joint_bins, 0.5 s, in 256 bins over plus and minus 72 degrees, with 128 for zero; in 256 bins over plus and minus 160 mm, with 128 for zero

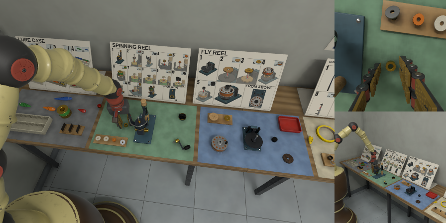R joints 34 37 9 105 -1 28 -27, 497 -320 27, 0 -1 -100, 13 99 -1, 38. Torso joints 157. Base. Camera -58 -470 932, 54 -7 -84, -17 -99 -2

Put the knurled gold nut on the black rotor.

128 129 128 128 128 127 128 73 128 128 128 128
